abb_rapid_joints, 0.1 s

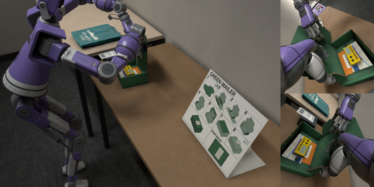R joints 87 36 -44 95 82 -80 -38, 549 -89 976, 15 0 -99, 16 99 2, 51, tips 13 11 124, 21 77 125, 4 77 125, -12 71 122. L joints 132 44 -111 95 121 -44 -48, 547 94 977, 14 0 -99, -14 99 -2, 60, tips 14 -7 125, 21 -82 125, 4 -82 125, -12 -82 121. Torso joints 410. Base. Camera 137 -1655 1818, 20 80 -57, 96 -29 -7
T_ROB_R: MoveAbsJ [86.7,35.5,-44.3,95.1,81.6,-80.5,-37.6], vmax, fine, tool0;
T_ROB_R: g_MoveTo 51.4;
T_ROB_R: Set_thumb [13.4,10.6,123.9];
T_ROB_R: Set_index [20.9,76.9,125.3];
T_ROB_R: Set_middle [4.0,77.1,125.1];
T_ROB_R: Set_ring [-12.4,70.8,121.5];
T_ROB_L: MoveAbsJ [132.5,43.9,-111.4,94.7,121.1,-43.8,-47.6], vmax, fine, tool0;
T_ROB_L: g_MoveTo 59.6;
T_ROB_L: Set_thumb [13.7,-7.3,124.6];
T_ROB_L: Set_index [20.8,-82.1,125.3];
T_ROB_L: Set_middle [4.3,-81.6,125.1];
T_ROB_L: Set_ring [-12.5,-82.4,121.2];
Set_torso [410.3];
Set_base [0.0,0.0,0.0];

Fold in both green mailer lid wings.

T_ROB_R: MoveAbsJ [86.9,34.6,-44.7,95.5,80.4,-80.2,-35.2], vmax, fine, tool0;
T_ROB_R: g_MoveTo 47.4;
T_ROB_R: Set_thumb [15.4,14.3,123.9];
T_ROB_R: Set_index [20.8,76.4,125.3];
T_ROB_R: Set_ring [-12.9,72.3,121.7];
T_ROB_L: MoveAbsJ [132.8,43.1,-111.9,95.1,120.4,-42.7,-44.8], vmax, fine, tool0;
T_ROB_L: g_MoveTo 58.2;
T_ROB_L: Set_thumb [14.3,-8.6,124.0];
T_ROB_L: Set_index [20.8,-82.7,125.3];
T_ROB_L: Set_middle [4.4,-82.0,125.1];
T_ROB_L: Set_ring [-12.4,-83.0,121.2];
Set_base [0.1,-0.2,0.0];
